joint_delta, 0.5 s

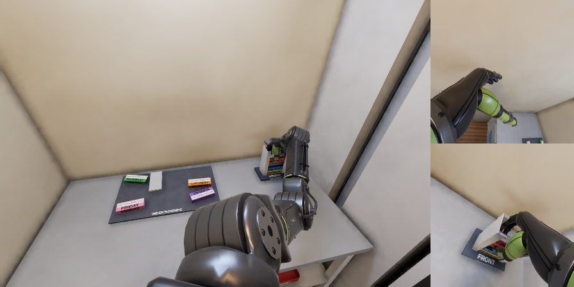R joints -36 39 107 61 45 -69 -28, -92 -826 908, 4 -8 -100, 35 -93 9, 34, tips 15 20 124, 25 68 125, 6 69 125, -10 43 56, -22 42 51. L joints 136 22 -61 77 81 -103 116, 432 44 1546, 43 -68 -59, -80 -59 10, 96, tips 15 12 123, 21 -106 124, 4 -106 125, -13 -107 122, -28 -104 102. Torso joints 459. Base. Head -79 33. Camera 36 -90 1448, 16 -82 -55, -98 -19 0

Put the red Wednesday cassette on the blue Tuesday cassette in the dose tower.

R524490480466501544472485t507539485i497480494m499482493r500500500l500500500 L500500500500500500500500 B500500500 E500500
